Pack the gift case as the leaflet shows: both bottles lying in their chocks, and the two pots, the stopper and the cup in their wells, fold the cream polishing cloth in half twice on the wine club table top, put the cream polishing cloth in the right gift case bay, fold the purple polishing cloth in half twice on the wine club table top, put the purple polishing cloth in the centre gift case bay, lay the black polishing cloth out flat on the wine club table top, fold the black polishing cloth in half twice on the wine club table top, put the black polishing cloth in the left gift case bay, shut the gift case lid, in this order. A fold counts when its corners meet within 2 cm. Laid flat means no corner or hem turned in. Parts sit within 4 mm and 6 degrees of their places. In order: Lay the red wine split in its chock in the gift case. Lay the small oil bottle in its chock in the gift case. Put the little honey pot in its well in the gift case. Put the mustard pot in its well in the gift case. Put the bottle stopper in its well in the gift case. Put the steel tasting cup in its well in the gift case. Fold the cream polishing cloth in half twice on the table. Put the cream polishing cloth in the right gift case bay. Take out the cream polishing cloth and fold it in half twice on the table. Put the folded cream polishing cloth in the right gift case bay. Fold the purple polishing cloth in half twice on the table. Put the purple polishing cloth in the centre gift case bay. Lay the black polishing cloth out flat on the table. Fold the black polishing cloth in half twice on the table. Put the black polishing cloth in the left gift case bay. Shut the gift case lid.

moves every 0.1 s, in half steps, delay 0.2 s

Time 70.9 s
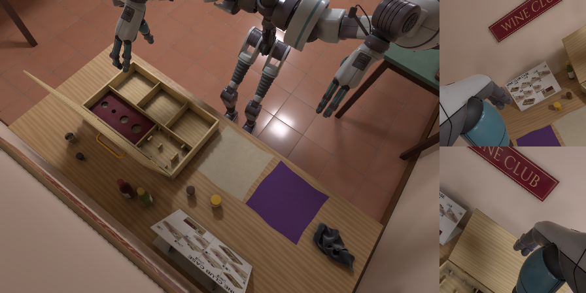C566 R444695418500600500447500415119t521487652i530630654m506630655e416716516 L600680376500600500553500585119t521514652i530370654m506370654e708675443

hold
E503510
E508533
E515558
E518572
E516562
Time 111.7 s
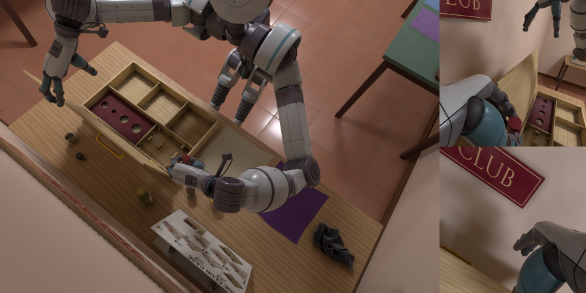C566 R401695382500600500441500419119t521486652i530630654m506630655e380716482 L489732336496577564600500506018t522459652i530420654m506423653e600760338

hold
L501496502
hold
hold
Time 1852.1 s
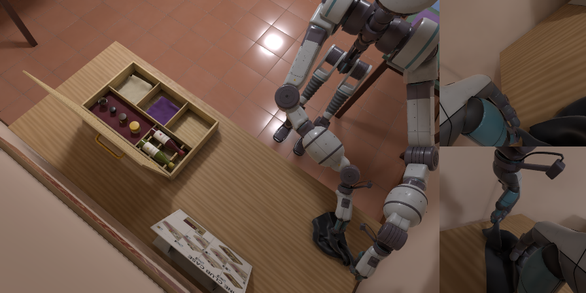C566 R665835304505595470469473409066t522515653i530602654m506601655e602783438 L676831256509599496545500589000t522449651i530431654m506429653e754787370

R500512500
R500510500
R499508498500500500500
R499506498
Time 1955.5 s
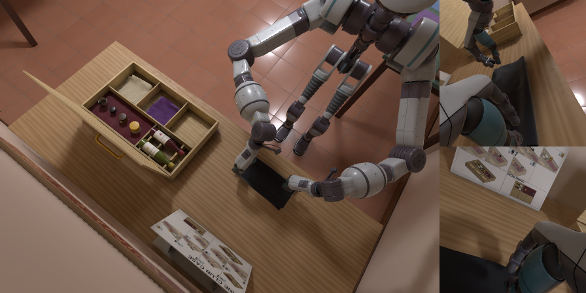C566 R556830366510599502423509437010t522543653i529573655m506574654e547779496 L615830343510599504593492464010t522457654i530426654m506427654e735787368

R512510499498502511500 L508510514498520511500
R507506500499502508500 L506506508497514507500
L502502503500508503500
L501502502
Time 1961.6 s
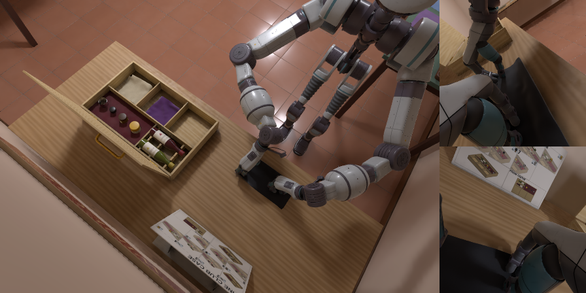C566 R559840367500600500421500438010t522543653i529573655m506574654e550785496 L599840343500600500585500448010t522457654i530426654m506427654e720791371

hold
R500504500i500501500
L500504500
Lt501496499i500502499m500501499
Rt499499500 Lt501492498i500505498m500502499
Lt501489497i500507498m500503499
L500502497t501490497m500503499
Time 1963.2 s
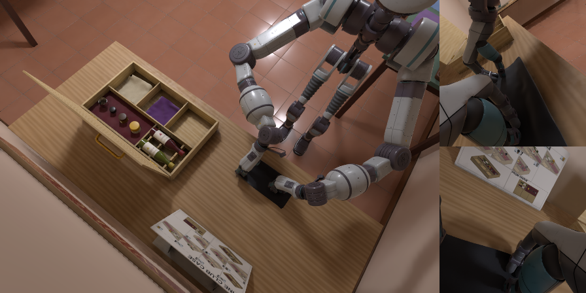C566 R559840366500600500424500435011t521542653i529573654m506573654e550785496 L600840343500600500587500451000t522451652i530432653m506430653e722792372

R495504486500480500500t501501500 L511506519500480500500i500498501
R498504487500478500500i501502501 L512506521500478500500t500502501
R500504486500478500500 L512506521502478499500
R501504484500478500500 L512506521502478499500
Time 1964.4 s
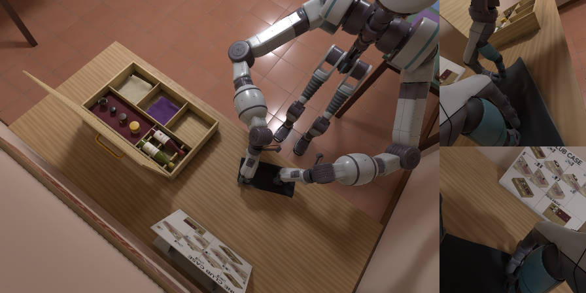C566 R559840359500600501458501409010t521543653i530573655m506573654e548781496 L606840355500600500600500493003t520453653i530431654m506430654e740799376

R507504485500478500500 L506504523502478499500
R510502486500478500500 L505506524502478499500t501501500
R511504485500478500500i500502501 L503504522500478500500
R510504486500478500500 L505504524500478500500
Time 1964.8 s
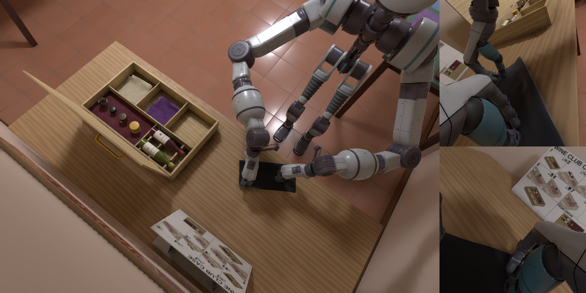C566 R561840356500600500473500404010t521543653i530574654m506573654e547779495 L607840359500600500600500509002t521454653i530431654m506431654e744802378

R510504486500478497500t500499500 L503506525500480500500
R511504487500478497500 L503506525500480500500
R512504486500478500500 L502506523500478500500
R514504488500478500500 L502504523500478500500
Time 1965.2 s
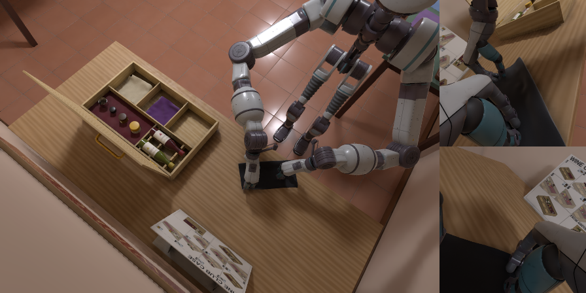C566 R563840353500600500489501401010t521543653i530574655m506573654e548778492 L608840364500600500597500524003t521454653i530431654m506431654e745805381

R514504488500478500500 L502506523499478498500
R515504487500478500500 L502506523499478498500
R515504487502478499500 L499506523500478500500
R516504488502478499500i501502501 L499504523502478499500
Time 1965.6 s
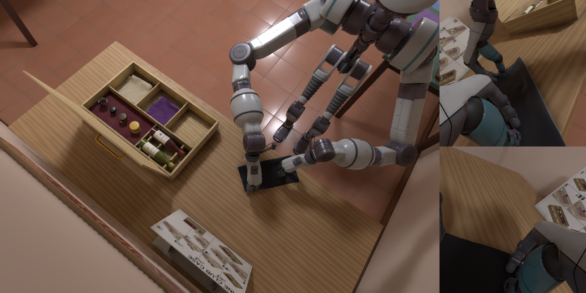C566 R566840351500600500504500400011t521542653i530573654m506573654e549777490 L609840369500600500592500539003t521454653i530431654m506431654e745809384

R517504490502478499500 L499504523502478499500
R517504490500478500500 L496506522499478498500
R519504492500478500500i500502501 L496504522499478498500
R519504492500478500500 L496504522499478498500
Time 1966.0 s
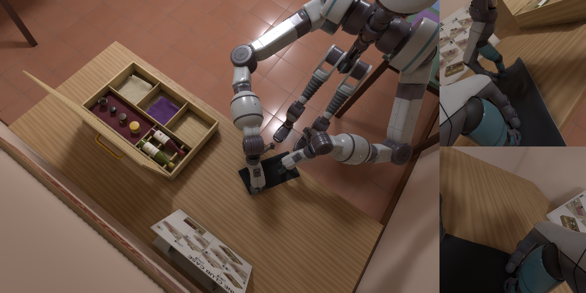C566 R569840349500600501520501402011t521542653i530573655m506573654e550777486 L609840373499600500585500553003t521454653i530431654m506431654e743813388

R519504492502478499500 L498504521500478500500
R521504492502478499500 L496506522500478500500
R521504492502478499500 L495504521502478499500
R523504494500478500500 L495504521500478497500
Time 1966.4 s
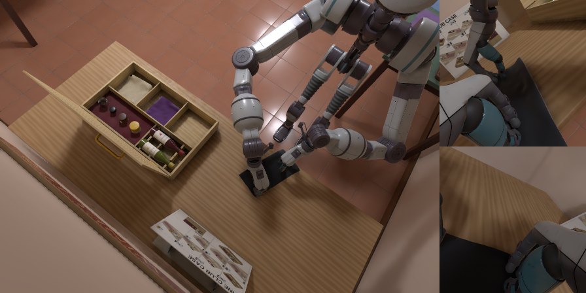C566 R573840347500600501535501406011t521542653i530573655m506573654e552777483 L608840377499600500576501565003t521454653i530431654m506431654e740818392

R521504495500478500500 L494504519499478498500
R522506497502478499500 L494504519499478498500
R524504495502478499500i500501500 L492504520500480500500
R522504497500480500500 L494504519499482498500
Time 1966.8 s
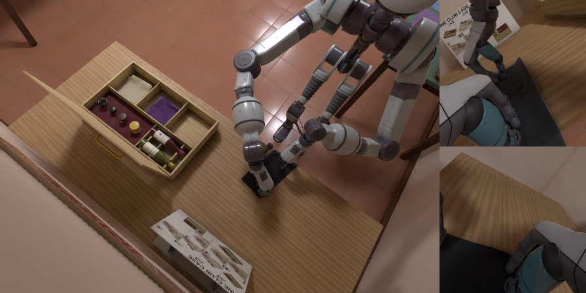C566 R577840346500600500549500413011t521542653i530573655m506573654e554777479 L607840381499600500565500576003t521454653i530431654m506431654e735821397

R519504496500484500500 L494506516499484498500
R514504500502486499500i500502500 L496506512500486497500
R510504500503490500500 L497504510502490499500
R504504499
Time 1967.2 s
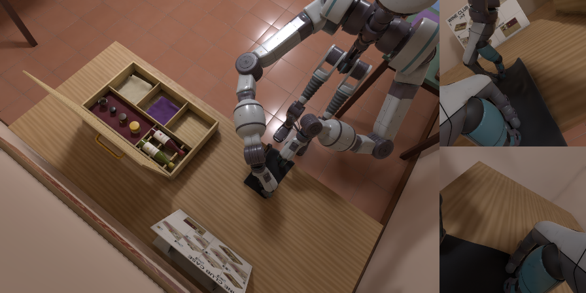C566 R581840345500600500560500420011t521542653i530573655m506573654e556778476 L606840384499600499554501584003t521454653i530431654m506431654e731824401

R504504499500498500500t500501500 L498506501500498500500
hold
R500504500
Ri500502501
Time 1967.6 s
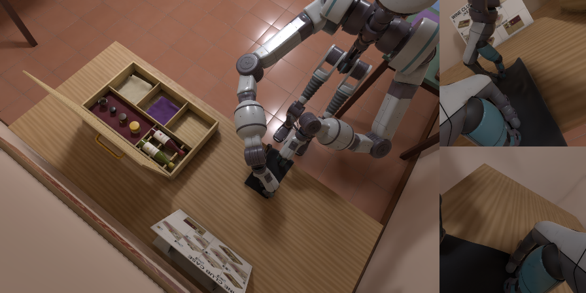C566 R582840345500600501563500422011t521542653i530573654m506573654e557778475 L606840385499600500551501586003t521454653i530431654m506431654e729825402

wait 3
R500502500t500499500i500503500m500501500 L498502501
R500498500t500498500i500504500m500502500 L500498500m500499500
R500490500t500497500i500505500 L500492500t500504500i500496500m500496500
R498482501m500502500 L502486499t500503500i500497500m500497500
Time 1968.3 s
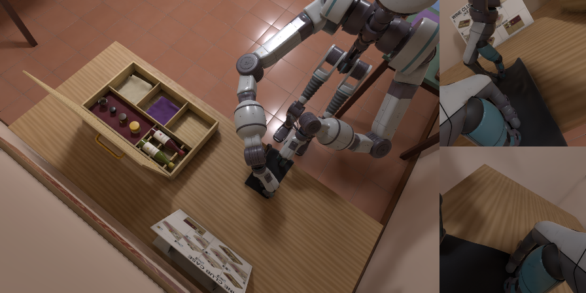C566 R582840345500600501563500422010t521543653i530573655m506574654e557778475 L606840385499600500551500586003t521454653i530431654m506431654e729825402

R493474505499504498500t500497500i500501500m500502500 L506480498498502501500t500506500i500494500m500494500
R490470510496510498500m500502500 L510476497496502505500t500502500i500497500m500497500
R486464518493514497500t500497500i500501500m500503500 L513474498494504509500t500505500i500495500m500495500
R484462526492516496500i500501500 L516472498495504511500t500502500i500498500m500498500
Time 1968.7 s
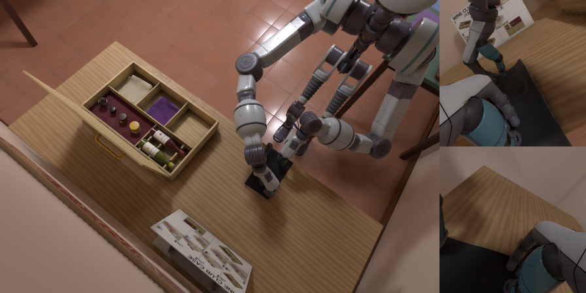C566 R582837346501600500562500422017t521540653i530578655m506576654e556777476 L607837385499600500552501586010t521457653i530427654m506427654e728825402

R483466532490518493500t500497500i500502500m500503500 L519474499494506512500t500505500i500495500m500495500
R485472535490520490500e469500566 L520478498493506515500t500502500i500498500m500498500e548494495
R489480540490522490500t500496500i500503500m500503500 L522488499492504516500t500505500i500495500m500495500
R490482541489524488500t501498500i500502500m500502500 L521490502492504516500t500503500i500498500m500498500
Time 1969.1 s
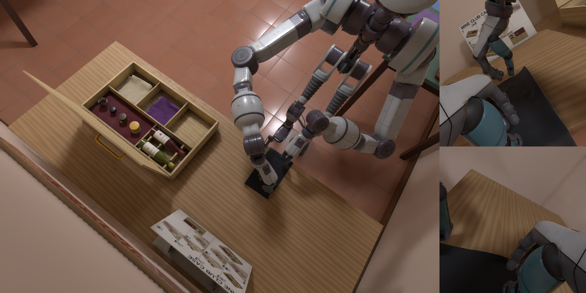C566 R579829350503600495553494415022t521537653i530579655m506579654e550777485 L609831384492600496554508584018t521461653i530423654m506423654e734825401

R494490543487524489500t501496500i500504500m500504500 L520492503490504514500t500505500i500495500m500495500
R494490543487524489500t500499500i500502500m500502500 L520492503490504514500t500502500i500498500m500498500
R494488543487524489500t500496500i500505500m500504500 L518492504492504516500t501505500i500495500m500495500
R492488545488524486500t500499500i500501500m500501500 L520494503492504516500t501502500i500498500m500498500
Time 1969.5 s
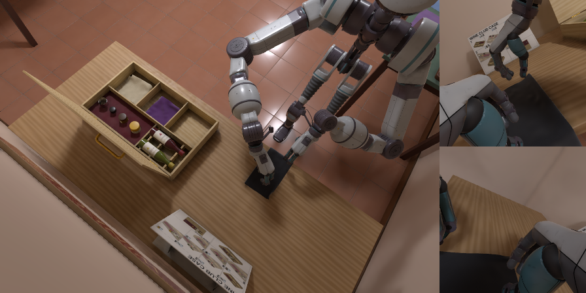C566 R577825358509599486537484409028t521534653i530582655m506582654e545778500 L613829384481598490555519581027t521466653i530419654m506418654e745824401

R495488545488524486500t500495500i500504500m500504500 L521492502492504516500t500505500i500495500m500495500
R495490545489524488500t500498500i500501500m500501500 L522494504490506514500t500502500i500498500m500498500
R497490544487522489500t500495500i500504500m500505500 L522494504492506516500t500505500i500495500m500495500
R495490545487522489500t500499500i500501500m500501500 L521496502492504516500t500503500i500498500m500498500
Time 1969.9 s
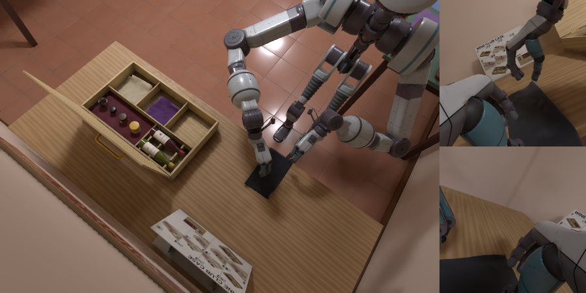C566 R576822367514596475519473406034t521531653i530585655m506585654e542780516 L617827385470594485555530578035t521469653i530414654m506414654e756825404

R498492546487524489500t500496500i500504500m500505500 L520496503492504516500t500505500i500496500m500496500
R502496545487524489500t500499500i500501500m500501500 L518496504492504516500t500502500i500498500m500498500e549492514
R507498541487522492500t500495500i500505500m500504500 L518498504490504514500t500505500i500496500m500496500
R512500541487518495500t500498500i500501500m500501500 L517500507490504514500t500502500i500498500m500498500
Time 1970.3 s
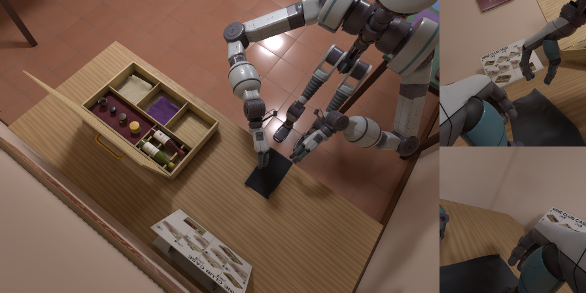C566 R575819375516592465501464407041t521528653i530588655m506589654e543784531 L620825385460589480554541574043t521474653i530410654m506410654e767824407

R521506539483516497500t500495500i500504500m500504500 L516504508490504514500t500505500i500496500m500496500
R526510540482514498500t500499500i500501500m500501500 L514506510490504514500t500502500i500498500m500498500
R530514542481512501500t500496500i500504500m500504500 L513508511489502513500t500505501i500496500m500496500
R530514542481512501500t500499500i500501500m500501500e558562562 L513508508489502513500t500502501i500498500m500499500
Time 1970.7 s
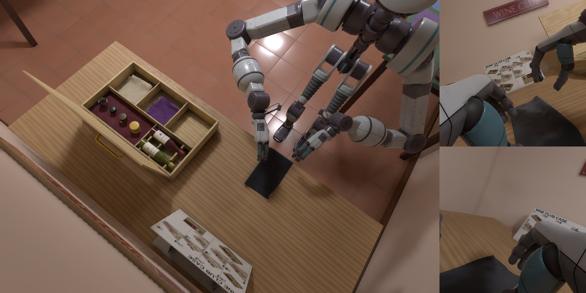C566 R577819384514587453486455412048t521524653i530592655m506592654e548793544 L624825386450583476552551569051t521477653i530407654m506406654e777823411

R530516542481514501500t500496500i500504500m500504500e568566562 L511510509489504513500t500504500i500496500m500496500
R528516544481514501500t501499500i500501500m500501500e580572561 L513508508489504513500t501501500i500499500m500499500
R530518542481514501500t501495500i500504500m500504500e594576561 L511508509492504513500t501504500i500496500m500495500
R530518542481514501500t500499500i500501500m500501500e607578557 L511508509492502513500t500501500i500499500m500499500
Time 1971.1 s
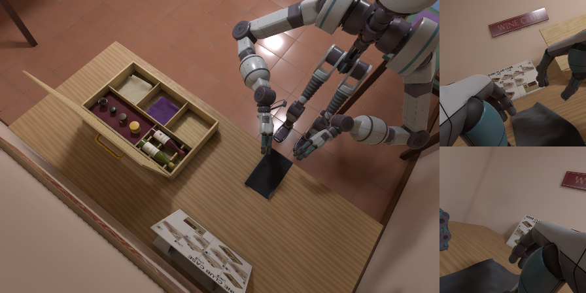C566 R583821392510580441478444420053t521521653i530595655m506595654e560805557 L626826388443577471548560564058t521481653i530403654m506403654e784823418

R531516540481514501500t500496500i500504500m500504500e617576554 L511508509490502514500t500504500i500496500m500496500
R531520540483514500500t500499500i500501500m500501500e627574552 L513512511489504513500t500501500i500499500m500499500
R529518538482514503500t500496500i500504500m500504500e638568547 L513510511489504513500t500504500i500496500m500496500
R529520538482514503500t500499500i500501500m500501500e649562544 L511512509489502513500t500501500i500499500m500499500
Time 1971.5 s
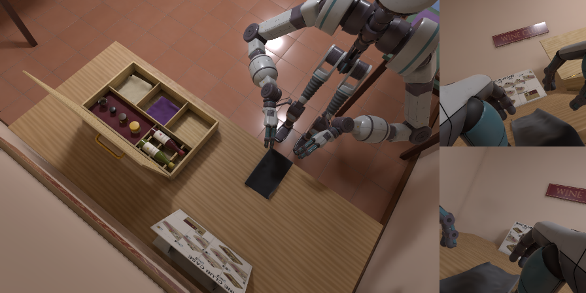C566 R589823400504572430472434431060t521518653i530598655m506598654e579820569 L628827390435569468544568559064t521484653i530400654m506400654e789825426

R530524535482512503500t500496500i500504500m500504500 L510516510490502514500t500504500i500496500m500496500
R533530533483510504500t500499500i500501500m500501500 L509520513490504514500t500501500i500499500m500499500e507524579
R532536528483508507500t500496500i500504500m500504500 L509526513489504513500t500504500i500496500m500496500e502526592
R531538522483506507500t500499500i500501500m500501500 L508526511489504513500t500501500i500499500m500499500e489532613
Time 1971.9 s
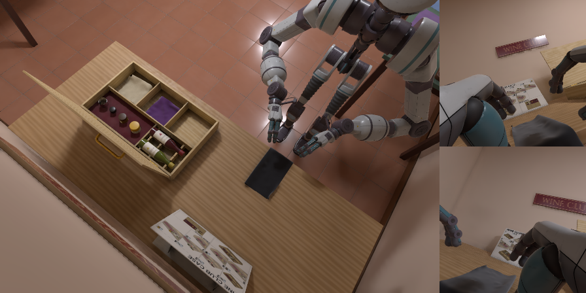C566 R594826408497562422467426442065t521515653i530601655m506601654e607831579 L630829392429561465539576552070t521487653i530397654m506397654e793827438

R526534516485504506500t500496500i500504500m500504500 L505524511490502510500t500504500i500496500m500496500e476534622
R519530513489504505500t500493500i500506500m500506500 L504524509491502509500t500504500i500496500m500496500e471530611
R515526511491502504500t500498500i499500500m500501500 L502520506493502507500t501500500i500500501m500501500e473522586
R515528507491502504500t500498500i500501500m500501500 L500526503495502506500t500502500i500499500m500499500e489508533
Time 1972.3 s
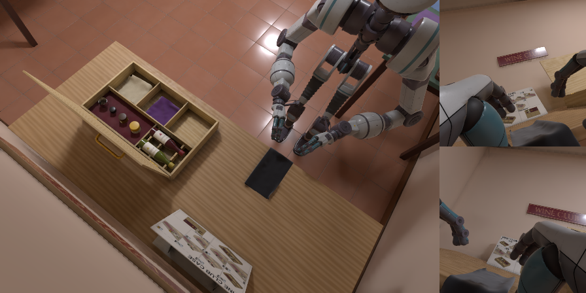C566 R600832413491552415468418453071t521513653i530604655m506604654e634837582 L632833394423552463534582545075t521490653i530394654m506394654e792833458

R517534503492502503500 L496528501495502506500t500501500e508494467
R515536494492502503500t500496500i500505500m500504500 L493530497495500506500t500504500i500497500m500496500e517486431
R508534484 L490530493495500503500t500503500e508490435
R503534480497500502500 L486532490497500502500e497494451
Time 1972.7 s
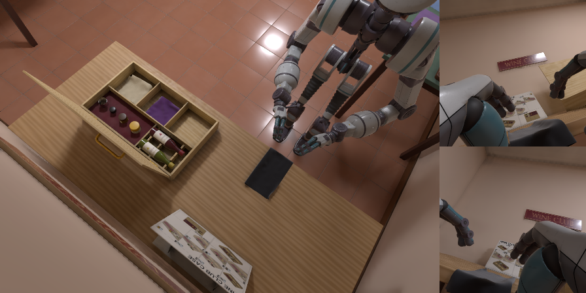C566 R604838415488546412470414459077t521509653i530606655m506607654e650839581 L631838396420547462531586541080t521492653i530392654m506392654e790835466

R499534478t501500500i500500499m500501500 L484534492e491498460
R499528481498500501500t500499500i500501500m500501500 L487528492498500501500i500499500e490500468
R500520486 L493522493e492500479
R501510494 L497512495e496500488
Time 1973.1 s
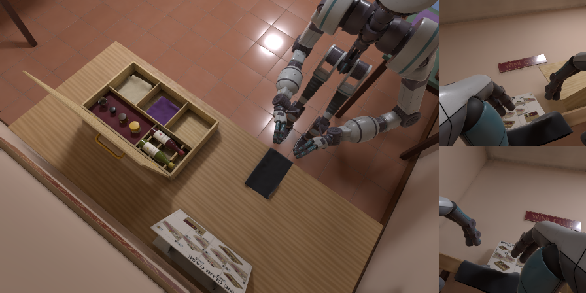C566 R605845411487543411472412461084t521506653i530610655m506610654e657841575 L629844394419544461528588539085t521495653i530390655m506389654e790833454

R502504499 Le499500496
Le500500500
Le500500503
hold
